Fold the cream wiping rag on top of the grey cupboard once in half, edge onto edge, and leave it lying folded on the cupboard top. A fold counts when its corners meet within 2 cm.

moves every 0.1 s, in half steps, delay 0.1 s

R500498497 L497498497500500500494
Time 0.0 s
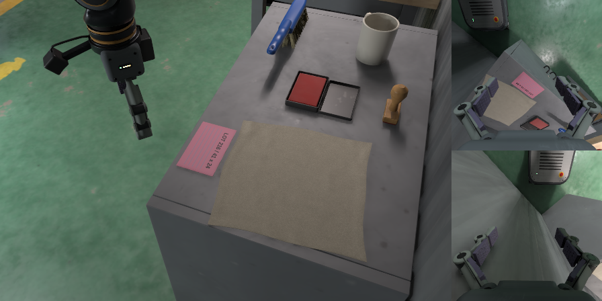C548 R513622227500600500461500592106e441585196 L461614376500600500461500592106e385529369

L504496511503500497500
L515496531505498494483
L528496563510498488500
L540498592514496480481
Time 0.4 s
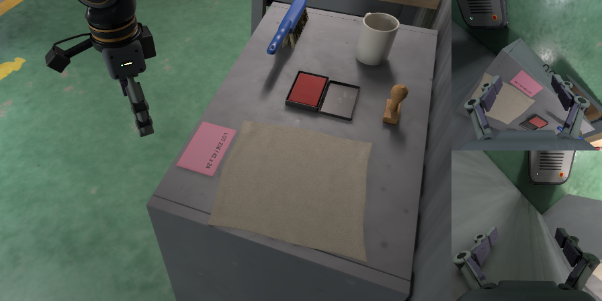C548 R513622227500600500461500592106e441585196 L462613379501600501461500592089e385529369

R498500499 L548502614517496477500
L552506625519496477472
L556516626518498479500
L558528620517500480466
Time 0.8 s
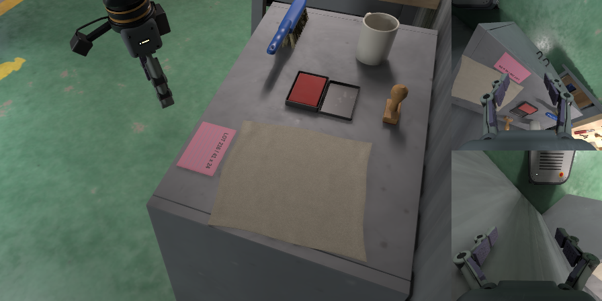C548 R513622227500600500461500592106e441585196 L469614396512599509459497591064e386540366

L568544602514502483500
L583560575509508486480
L598570539505514491500
L611570502501522496500
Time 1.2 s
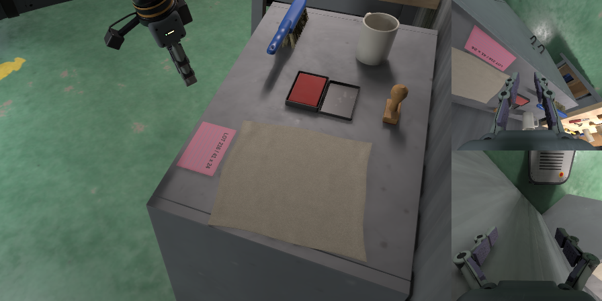C548 R513622227500600500461500592106e441585196 L480621413521597513460496592026e398557360

L618562469498526499500
L619550446497530500500
L607538438496530502500
L586528442497526500500
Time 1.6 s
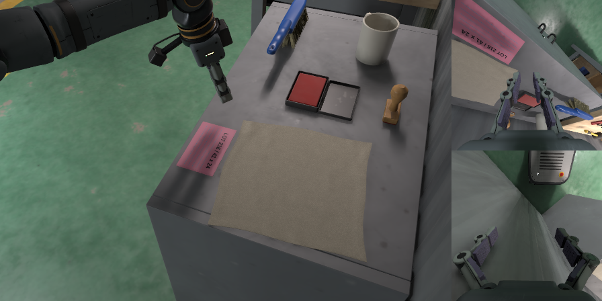C548 R513622227500600500461500592106e441585196 L498631410524597508473499596025e421566353

L559516455497518500500
L532508475
R497498497 L513500488500504500500
hold
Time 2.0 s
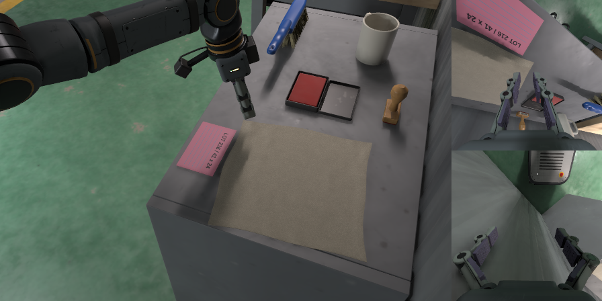C548 R513622227500600500461500592106e440585196 L508635403524597504483500598025e432567349

hold
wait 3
L497496497
L495496496
hold
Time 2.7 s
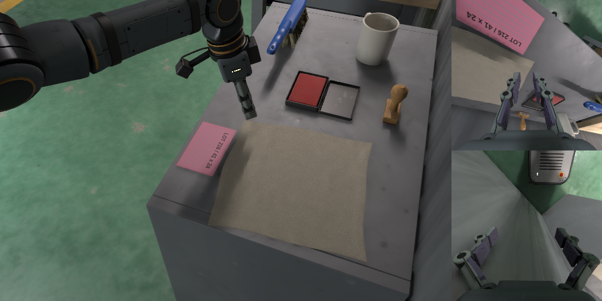C548 R513622227500600500461500592106e440585196 L508635403524597504483500599025e433567348

hold
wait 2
L498500499
L498504499
L497508500
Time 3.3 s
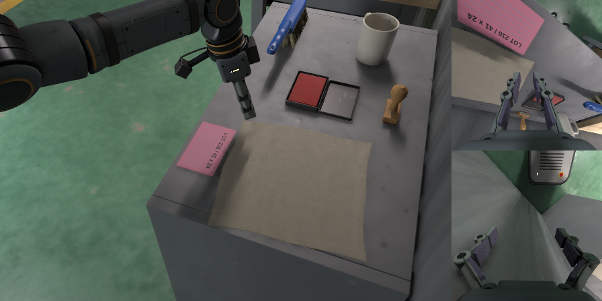C548 R513622227500600500461500592106e440585196 L508634403524597504483500598025e432567348

L497512500
L499512502
L498514499
L498512499
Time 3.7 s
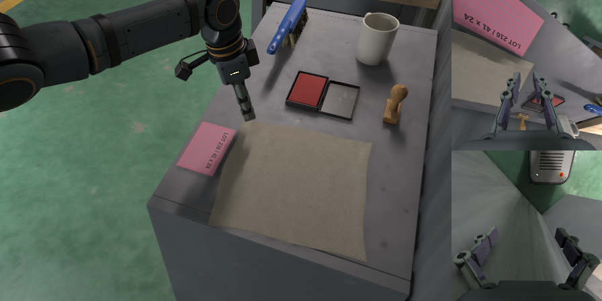C548 R513622227500600500461500592106e440585196 L507636403524597504483500598025e433567348

L498514499
L498512499
L498512499
L497512497
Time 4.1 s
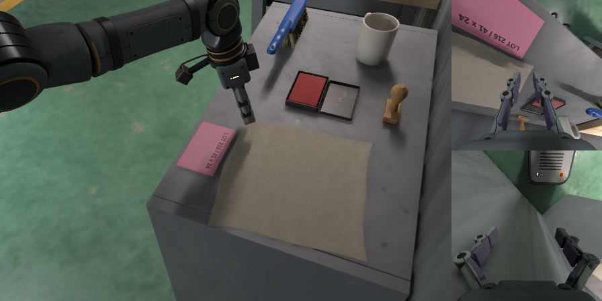C548 R513622227500600500461500592106e440585196 L507639404524597504483500599025e434567348

L500512497
L500512497
L500512497
L497512497
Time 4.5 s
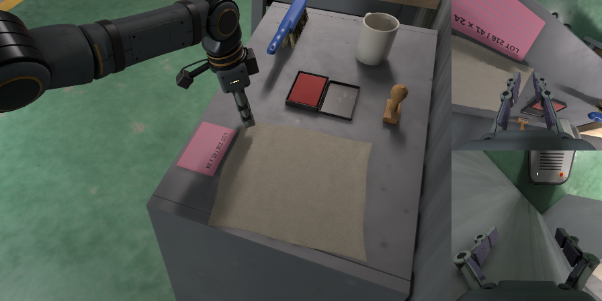C548 R513622227500600500461500592106e440585196 L507641404524597504483500599025e435567348

L497514497
L498514499
L500514497
L500512497
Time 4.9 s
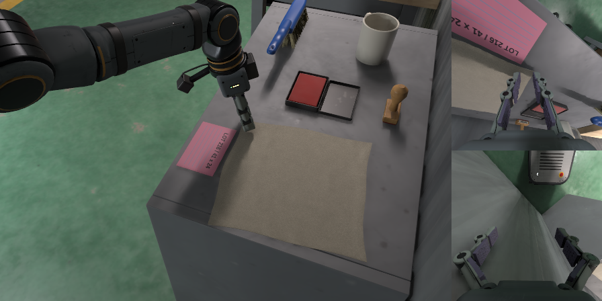C548 R513622227500600500461500592106e440585196 L507644404524597504483500598025e437566348

L500512497
L498496496
L497496497
hold
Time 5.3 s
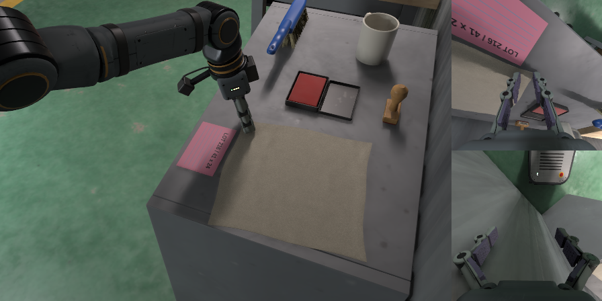C548 R513622227500600500461500592106e440585196 L508645404524597504483500599025e438566348

hold
hold
hold
L498500496501500498500
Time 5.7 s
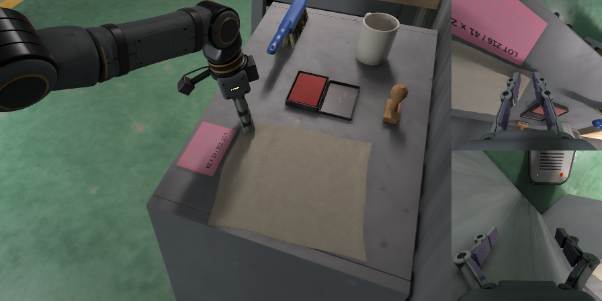C548 R513622227500600500461500592106e441585196 L507645404524597504483500599025e437566347

L498502496
hold
hold
L497502497
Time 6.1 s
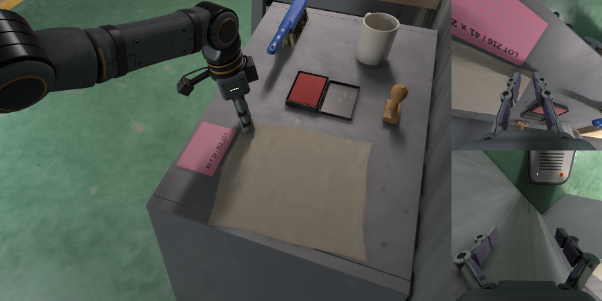C548 R513622227500600500461500592106e440585196 L507645404524597505483500599025e437566347

L497502497500500500490
L497502497500500500490
L497502497500500500490
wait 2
L497502497502500501490
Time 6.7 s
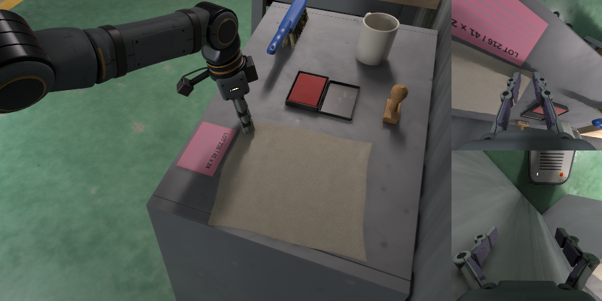C548 R513622227500600500461500592106e441585196 L507645404525597504483500599023e437566347

L498502499502500501492
L498502499502500501492
hold
L497500497500500500495
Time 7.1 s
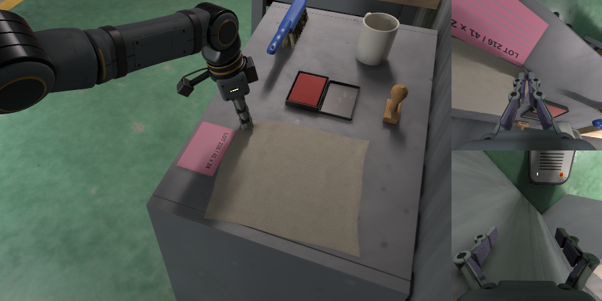C548 R513622227500600500461500592106e441585196 L507645404524597505483499599004e437566347

hold
hold
hold
hold
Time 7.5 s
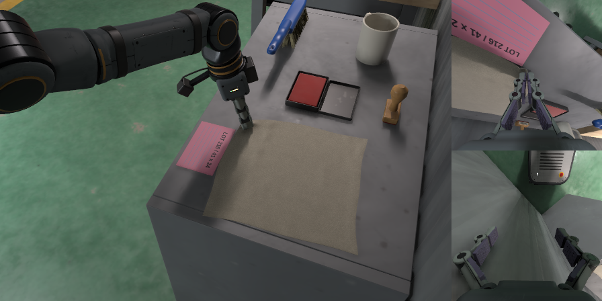C548 R513622227500600500461500592106e441585196 L507645404524597505483499599002e437567347

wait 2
L496494505501500498500
L494488513504500498500
L492484528505500497500
L492482535508500496500
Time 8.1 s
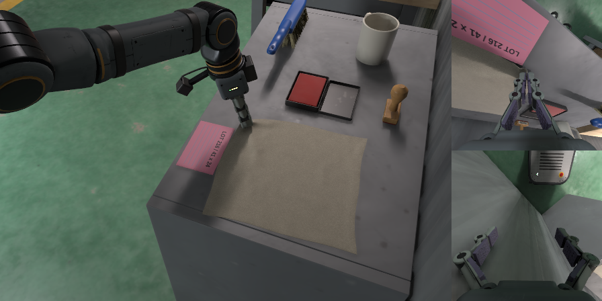C548 R513622227500600500461500592106e440585196 L507645405525597506483499599002e436567347

L492486538507500495500
L491490532507500495500
L493494520505498497500
hold
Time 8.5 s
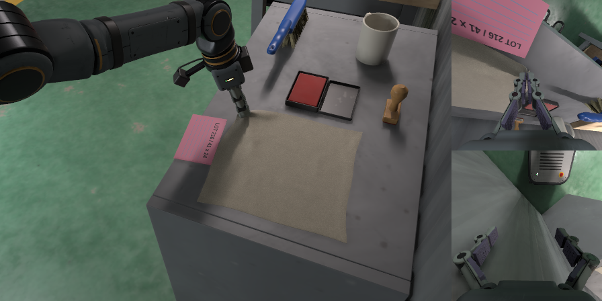C548 R513622227500600500461500592106e440585196 L506643411527596509483496598002e436565349

hold
L498496499
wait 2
L501476490500508503500
L503454481500516503500
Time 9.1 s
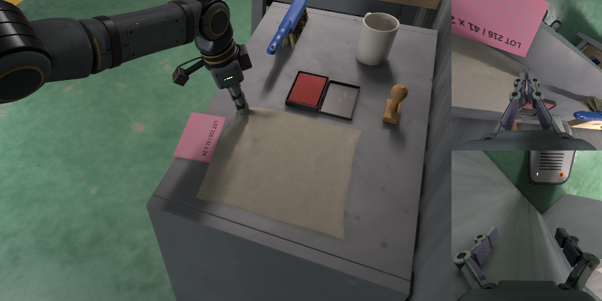C548 R513622227500600500461500592106e440585196 L506643412527596510482495598002e436565350

L507422464500526506500
L510406445499534507500
L514400425499540510500
L514406409498542512500
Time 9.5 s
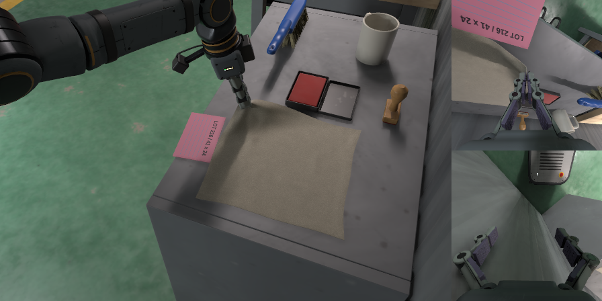C548 R513622227500600500461500592106e440585196 L507634408526596508493493600002e431567350

L508422394497544510500
L500442382497544510500
L482468375495544509500
L471492373495544509500
